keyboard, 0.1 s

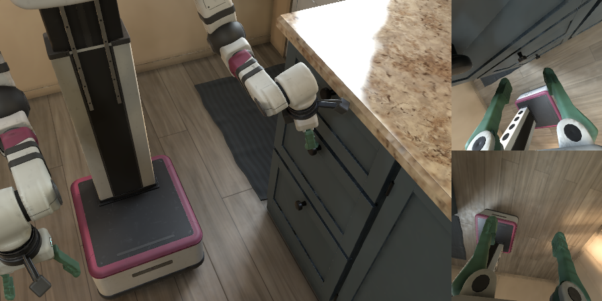R -326 745 348, 0 100 0, -92 0 -39, 100. L 203 723 715, 28 91 30, 14 27 -95, 60. Camera 1506, 1 74 67, 100 -1 0

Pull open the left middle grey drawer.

L> d3 f8 w6 i3 q1 l1
